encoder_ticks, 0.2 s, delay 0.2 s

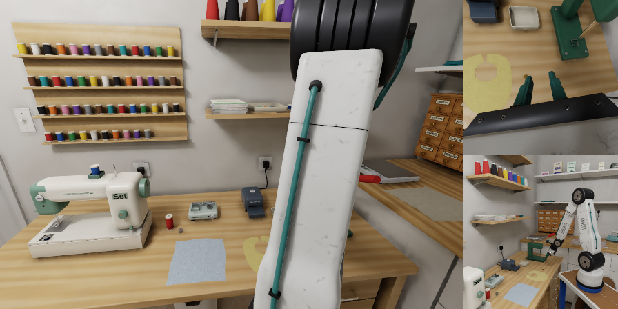R joints 82 9 145 -34 -14 -6, 334 -490 147, 22 -58 -78, -67 -67 31, 32. Camera 187 161 643, 58 -74 -34, -79 -61 0
2976,2147,3697,1656,1889,1979,32

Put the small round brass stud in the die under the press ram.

3049,2264,3688,1432,1676,2117,32
